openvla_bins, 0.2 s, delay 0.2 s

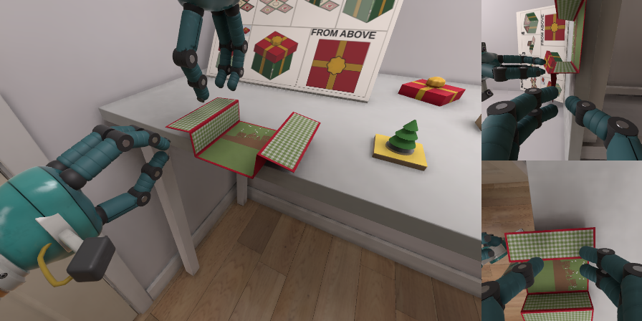R -37 -112 295, -2 78 62, 50 -53 68, 41, tips 0 -29 145, 12 28 146, -12 28 147. L -108 -10 254, 50 -53 68, 0 79 61, 7, tips 0 13 146, 12 -12 146, -12 -11 146. Base. Head 8 38. Camera 171, 0 -79 -62

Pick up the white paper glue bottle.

128 116 119 131 128 128 81 128 128 128 128 128 128 128 128 128 128 116 121 131 129 127 15 128 128 128 128 128 128 128 128 128 128 128 128 128 128
